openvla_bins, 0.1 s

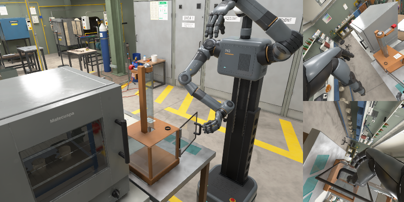R 329 169 1353, -91 39 12, 5 40 -91, 36, tips 17 21 123, 26 73 124, 6 73 124, -15 73 121. L 288 -302 972, 3 91 41, 70 -31 64, 96, tips 17 13 122, 29 -106 124, 6 -107 125, -18 -107 121. Camera 1725, -3 -91 -41

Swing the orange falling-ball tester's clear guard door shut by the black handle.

124 132 129 128 128 128 94 128 129 128 128 128 128 128 128 128 128 127 128 128 128 128 128 128 128 255 128 128 128 128 128 128 128 128 128 128 128 128
